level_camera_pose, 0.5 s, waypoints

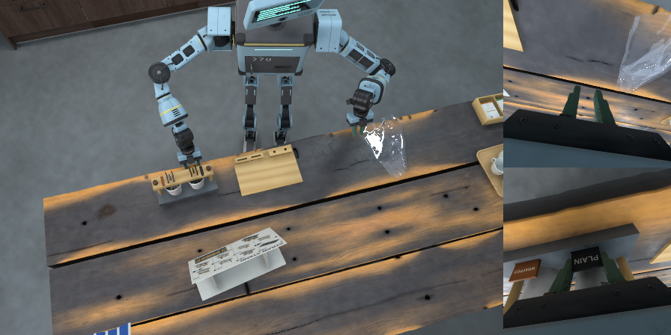R -287 1928 822, 15 86 -49, 96 0 29, 49. L 504 1738 938, 9 94 -33, 97 0 25, 26. Base. Camera 2741, 0 92 40, 100 0 0
R428982455515586451596500529049 L626934484509594467597500525026 B500500500

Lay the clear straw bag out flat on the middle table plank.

R428982456515586451596500528061 L627935485508594467597500526026
